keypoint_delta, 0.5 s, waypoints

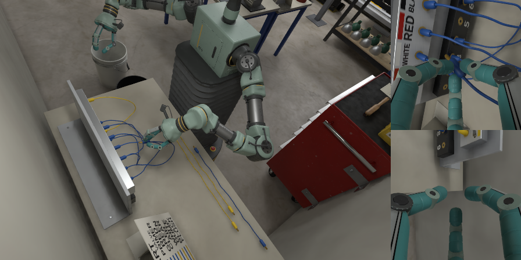R -286 725 847, -22 66 -72, -91 -40 -8, 26, tips 0 -21 147, 18 11 146, -18 11 146. L -25 810 455, -74 66 -14, 16 37 91, 11, tips 0 15 146, 10 -6 145, -12 -8 146. Base. Camera 1018, 17 83 54, 98 -20 0

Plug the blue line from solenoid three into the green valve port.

R500500500504502501496498500t500500500i500500500m500500500 L518496420516497429533506450t500497498i500500500m502504499 B500500500
